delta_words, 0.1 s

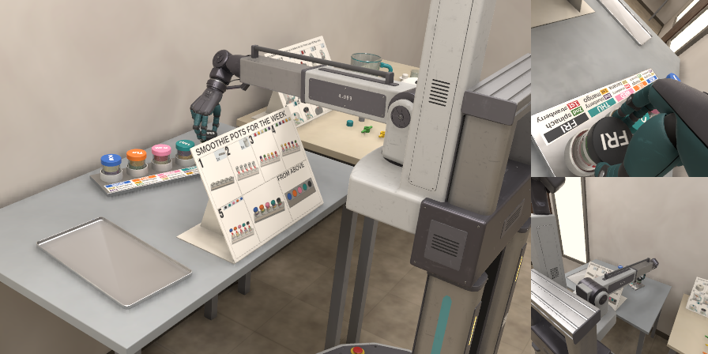R -132 814 1981, 0 100 0, -52 0 -85, 52, tips 16 13 122, 24 80 123, 7 79 123, -8 29 64, -17 31 57. Base. Camera 914, 3 44 90, 100 -6 0

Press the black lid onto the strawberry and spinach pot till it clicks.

R down 4 close 15t502522495i498487499m500487497r500500499l501500501 B500500500
